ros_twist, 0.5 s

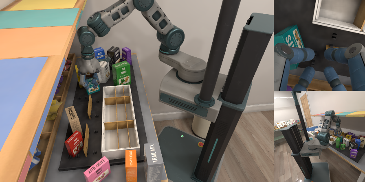R 485 310 113, 8 3 -100, -10 99 2, 31, tips 0 -25 157, 25 0 158, 0 25 157, -25 0 157. Base. Camera -158 868 704, 42 -66 -62, -85 -53 -1

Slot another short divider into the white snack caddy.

twist: {linear: {x: -0.038, y: 0.076, z: -0.051}, angular: {x: -0.04, y: 0.13, z: -0.37}}
gripper: {position: 0.023}
thumb: {thumb_x: 0.000, thumb_y: 0.002, thumb_z: 0.003}
index: {index_x: 0.001, index_y: 0.000, index_z: 0.004}
middle: {middle_x: 0.000, middle_y: 0.001, middle_z: 0.004}
ring: {ring_x: -0.001, ring_y: 0.000, ring_z: 0.004}
cmd_vel: {linear: {x: 0.000, y: 0.000}, angular: {z: 0.000}}
